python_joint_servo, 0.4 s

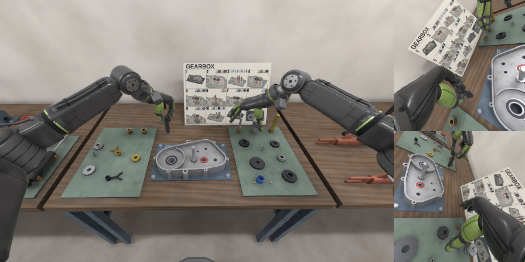R joints 83 44 -77 75 102 -64 -33, 585 -196 123, 0 0 -100, 49 87 0, 96, tips 15 -12 123, 21 106 124, 4 106 125, -13 107 122, -28 104 102. L joints 80 35 -70 83 76 -66 6, 598 120 139, 0 0 -100, -77 63 0, 8, tips 16 -33 124, 23 -54 125, 6 -57 124, -10 -43 56, -22 -42 51. Torso joints 327. Base. Head 0 43. Camera 107 0 533, 73 0 -68, 0 -100 0
right.servo_j([1.444, 0.760, -1.344, 1.307, 1.783, -1.126, -0.583])
right.gripper.move(0.096)
right.move_thumb(0.015, -0.012, 0.123)
right.move_index(0.021, 0.106, 0.124)
right.move_middle(0.004, 0.106, 0.125)
right.move_ring(-0.013, 0.107, 0.122)
right.move_little(-0.028, 0.104, 0.102)
left.servo_j([1.396, 0.613, -1.229, 1.442, 1.327, -1.145, 0.107])
left.gripper.move(0.008)
left.move_thumb(0.016, -0.033, 0.124)
left.move_index(0.023, -0.054, 0.125)
left.move_middle(0.006, -0.057, 0.124)
left.move_ring(-0.010, -0.043, 0.056)
left.move_little(-0.022, -0.042, 0.051)
torso.move(0.327)
base.move(0.000, 0.000, 0.000)
head.move(-0.001, 0.751)

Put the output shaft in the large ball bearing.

right.servo_j([1.432, 0.761, -1.346, 1.308, 1.780, -1.114, -0.588])
left.servo_j([1.389, 0.525, -1.263, 1.550, 1.212, -1.164, 0.317])
left.gripper.move(0.000)
left.move_thumb(0.017, -0.046, 0.120)
left.move_index(0.022, -0.048, 0.123)
left.move_middle(0.005, -0.051, 0.121)
left.move_ring(-0.010, -0.043, 0.055)
torso.move(0.333)
head.move(0.001, 0.751)
